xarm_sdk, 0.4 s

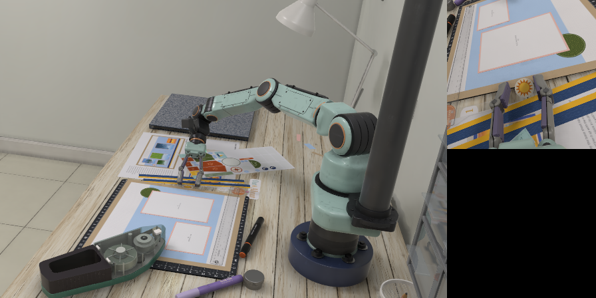R 344 -229 21, 0 82 -57, 100 0 0, 34. Camera 157 891 637, 9 -90 -42, -99 -13 8
arm.set_servo_cartesian([343.5, -228.7, 21.0, -179.7, -55.3, 89.9])
arm.set_gripper_position(316)

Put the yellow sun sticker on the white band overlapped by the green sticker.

arm.set_servo_cartesian([345.0, -228.5, 15.9, -179.7, -56.2, 89.8])
